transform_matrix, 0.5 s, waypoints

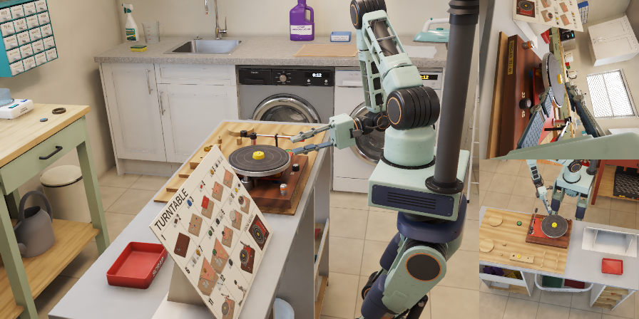R 376 -66 151, 74 65 -14, 7 13 99, 32. Base. Camera -166 1358 803, 43 -80 -42, -89 -45 -6
matrix: -0.665 0.072 0.744 0.376 0.745 0.131 0.654 -0.066 -0.051 0.989 -0.141 0.151; gripper: 0.032
base: 0.000 0.000 0.000

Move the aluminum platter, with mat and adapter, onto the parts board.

matrix: -0.608 0.008 0.794 0.381 0.794 -0.006 0.608 -0.067 0.010 1.000 -0.002 0.123
